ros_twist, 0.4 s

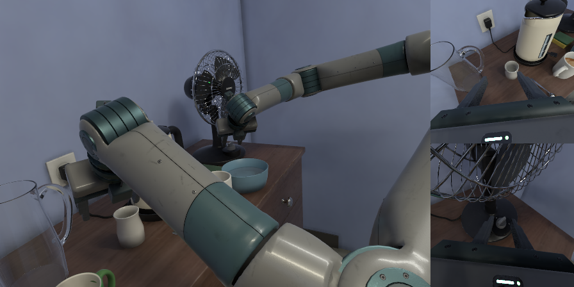R 727 -82 67, 50 -58 -64, -76 -65 0, 48. L 667 521 151, 63 -32 -71, -45 -89 0, 86. Camera 194 857 428, 51 -80 -32, -85 -51 -11

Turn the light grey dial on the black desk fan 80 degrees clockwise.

right_twist: {linear: {x: -0.118, y: 0.068, z: 0.119}, angular: {x: 0.00, y: 0.00, z: 0.32}}
right_gripper: {position: 0.048}
left_twist: {linear: {x: 0.000, y: 0.000, z: 0.000}, angular: {x: 0.00, y: 0.00, z: 0.00}}
left_gripper: {position: 0.086}
